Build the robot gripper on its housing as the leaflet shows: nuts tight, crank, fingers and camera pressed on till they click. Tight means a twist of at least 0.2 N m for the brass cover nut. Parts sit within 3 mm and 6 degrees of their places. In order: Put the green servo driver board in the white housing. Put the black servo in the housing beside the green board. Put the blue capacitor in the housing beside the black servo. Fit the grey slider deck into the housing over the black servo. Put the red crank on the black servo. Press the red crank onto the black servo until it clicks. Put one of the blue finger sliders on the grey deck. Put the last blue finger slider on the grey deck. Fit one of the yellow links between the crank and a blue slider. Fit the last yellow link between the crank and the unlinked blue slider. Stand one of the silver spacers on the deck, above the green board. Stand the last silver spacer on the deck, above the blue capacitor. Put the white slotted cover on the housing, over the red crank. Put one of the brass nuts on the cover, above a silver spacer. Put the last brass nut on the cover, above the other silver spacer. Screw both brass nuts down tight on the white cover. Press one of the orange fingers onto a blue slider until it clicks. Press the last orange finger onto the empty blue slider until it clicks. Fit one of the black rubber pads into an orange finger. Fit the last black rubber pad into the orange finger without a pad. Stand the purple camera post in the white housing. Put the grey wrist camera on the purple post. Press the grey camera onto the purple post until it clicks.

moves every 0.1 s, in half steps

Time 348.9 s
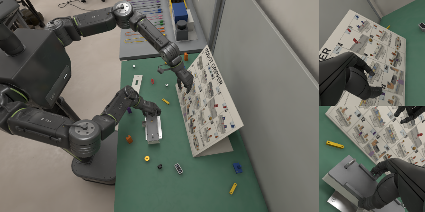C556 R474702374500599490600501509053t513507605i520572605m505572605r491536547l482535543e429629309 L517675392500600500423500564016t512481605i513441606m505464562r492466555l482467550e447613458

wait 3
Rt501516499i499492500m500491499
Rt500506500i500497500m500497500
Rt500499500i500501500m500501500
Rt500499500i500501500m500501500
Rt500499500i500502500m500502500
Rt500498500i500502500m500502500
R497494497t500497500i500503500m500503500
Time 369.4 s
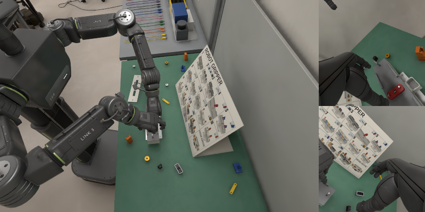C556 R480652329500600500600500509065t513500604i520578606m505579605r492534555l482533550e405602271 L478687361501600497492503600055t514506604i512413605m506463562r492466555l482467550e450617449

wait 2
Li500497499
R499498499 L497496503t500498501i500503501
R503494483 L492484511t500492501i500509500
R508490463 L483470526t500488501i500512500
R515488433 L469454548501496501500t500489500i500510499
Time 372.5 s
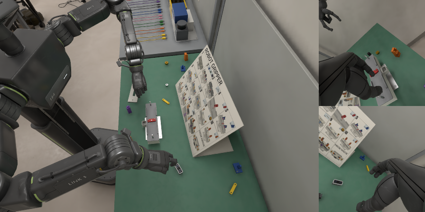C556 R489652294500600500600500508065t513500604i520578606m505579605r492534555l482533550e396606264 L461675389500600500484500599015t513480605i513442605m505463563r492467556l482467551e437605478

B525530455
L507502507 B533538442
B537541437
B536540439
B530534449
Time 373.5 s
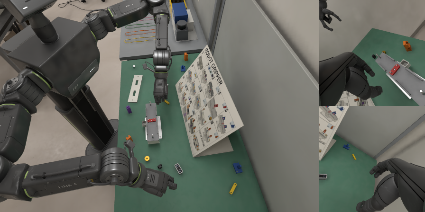C556 R488652279500600500598500482065t513500604i520578606m505579605r492534555l482533550e390606274 L485675378500600500510500599015t513480605i513442605m505463563r492467556l482467551e485605471

hold
hold
R503500503
hold
hold
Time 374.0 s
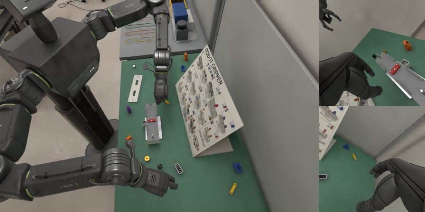C556 R489652279500600500598500483065t513500604i520578606m505579605r492534555l482533550e391606274 L486675378500600500510500599015t513480605i513442605m505463563r492467556l482467551e485605470

hold
hold
hold
L494498525
L490496552
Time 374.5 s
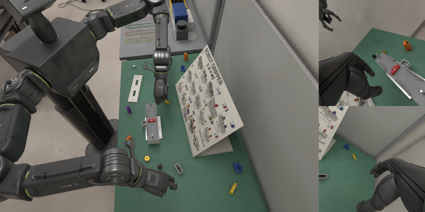C556 R489652279500600500598500483065t513500604i520578606m505579605r492534555l482533550e391606274 L486675378500600500510500599015t513480605i513442605m505463563r492467556l482467551e485605471

L485494592
L484496627500498500500
L487498653500496500500
L492502670
L504504675501496501500
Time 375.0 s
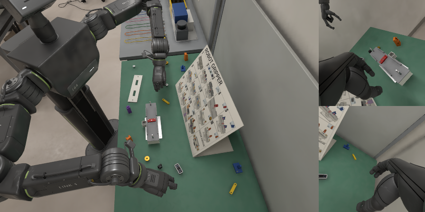C556 R489652279500600500598500483065t513500604i520578606m505579605r492534555l482533550e391606274 L484674401501600499508501600015t513480605i513442605m505463563r492467556l482467551e472610493

L512508678501494501500
L525514677501494501500
L536518674501494501500e374548570
L550524671501494501500e398542549
L563528667503494500500
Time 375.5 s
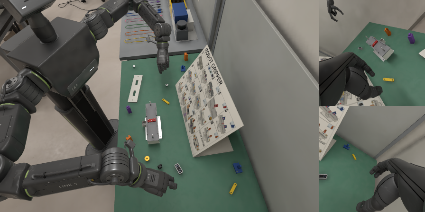C556 R489652280500600500598500483065t513500604i520578606m505579605r492534555l482533550e391606274 L490677433500600499504501600015t513480605i513442605m505463563r492467556l482467551e446620512

L577536658503494500500
L587542651503494500500
L598550642503494500500
L604558634503494500500
L609572623501494499500
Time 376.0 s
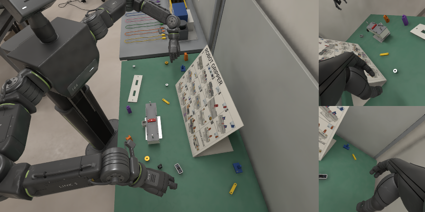C556 R489652280500600500598500482065t513500604i520578606m505579605r492534555l482533550e391606274 L506685461499600499500501600015t513480605i513442605m505463563r492467556l482467551e444621513

L609584608501494499500
Re504500499 L598596589e611500433
L581602566504496496500e599526429
L553594541e572544442
L528580520
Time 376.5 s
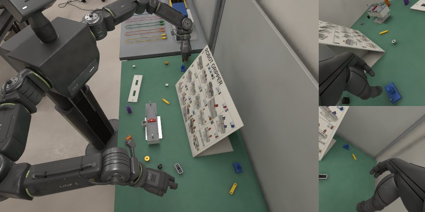C556 R489652280500600500598500482065t513500604i520578606m505579605r492534555l482533550e391606274 L524702477499600499498501600015t513480605i513442605m505463563r492467556l482467551e462621502

L511552508
hold
hold
hold
hold
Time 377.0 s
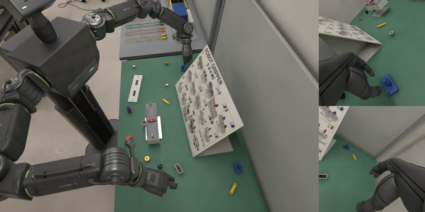C556 R489652280500600500598500482065t513500604i520578606m505579605r492534555l482533550e391606274 L525709479500600500497500600015t513480605i513442605m505463563r492467556l482467551e465625499

hold
hold
L487514499500502500500
L477528497
L477542497
L483548497500502500500e504534490
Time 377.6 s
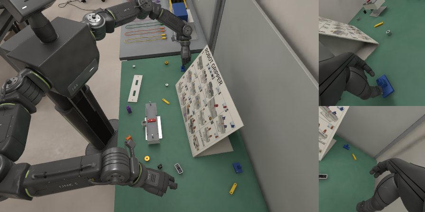C556 R489652280500600500598500483065t513500604i520578606m505579605r492534555l482533550e391606274 L523713478500600500498500600015t513480605i513442605m505463563r492467556l482467551e465626499

L490542499
L494534500
L496520499
hold
hold
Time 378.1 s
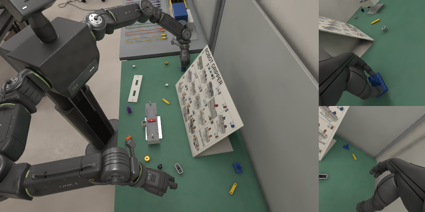C556 R489652280500600500598500483065t513500604i520578606m505579605r492534555l482533550e391606274 L522718478500600500499500600015t513480605i513442605m505463563r492467556l482467551e466631497

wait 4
L499498499
hold
hold
L499498499t500494500i500503501
hold
Lt500494500i500505500
Lt499495500i500507500
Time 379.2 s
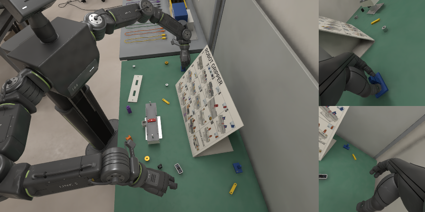C556 R489652280500600500598500483065t513500604i520578606m505579605r492534555l482533550e391606274 L523719478500600500499500600009t513475605i513444606m505463563r492467556l482467551e466631497

Lt499495500i500507500
Lt500495500i501507500
Lt501496498i501505498m500500499r500500499l500500499
Lt501492497i501509497m500500497r500500498l501500498
Lt501491497r500500497
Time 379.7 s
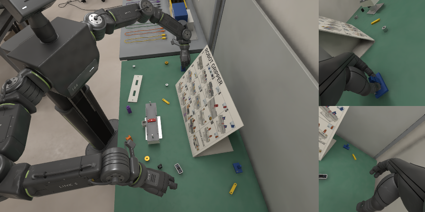C556 R489652280500600500598500482065t513500604i520578606m505579605r492534555l482533550e391606274 L523718478500600500499500600003t513472605i513450606m505463561r492467555l482467550e466631497

Lt501490497i502509497m500500497l501500498
Lm500500497r500500498l500500498
hold
Li501509497m500500497r500500498l500500498
hold
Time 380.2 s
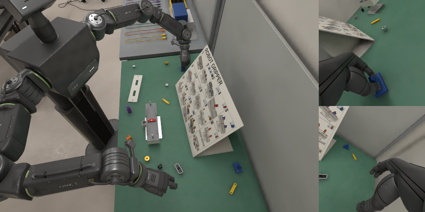C556 R489652280500600500598500483065t513500604i520578606m505579605r492534555l482533550e391606274 L523719478500600500499500600003t513472604i514450606m505463557r492467552l482467547e466631497

Lt501491498m500500497r500500498l501499498
L497486497
L496464496
L494432489500496500500r500499499l500499499
L489398477500488500500
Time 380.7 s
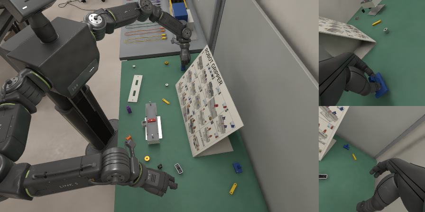C556 R489652280500600500598500483065t513500604i520578606m505579605r492534555l482533550e391606274 L523715478500600500499500600003t513472605i513450606m505463554r492466550l483466545e465628499

L481376453500478500500
L471366429500468500500
L463368404500458500500m500499500r499499499
L456380386497452500500
L451394370497444500500
